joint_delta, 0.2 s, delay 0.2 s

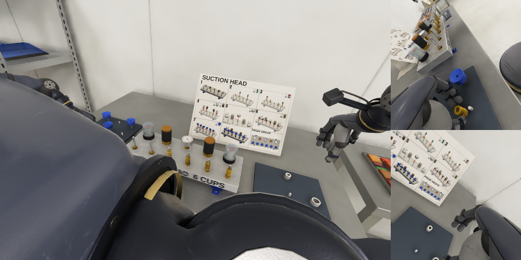R joints 124 89 -115 112 78 -65 26, 490 -442 207, 0 0 -100, 100 -2 0, 52, tips 15 13 124, 24 80 126, 6 80 126, -10 40 66, -21 39 60. L joints 84 79 -105 98 125 -57 -80, 433 361 30, 0 0 -100, -15 99 0, 24, tips 15 -28 124, 24 -66 125, 6 -66 125, -10 -40 66, -22 -39 60. Torso joints 706. Base. Camera 20 -189 489, 81 21 -55, 30 -95 8

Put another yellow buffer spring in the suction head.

Rt500500500i500500500m500500500l500500499 L500501500501499500500490t500495500i500507500m500505500l500500500 B500500500
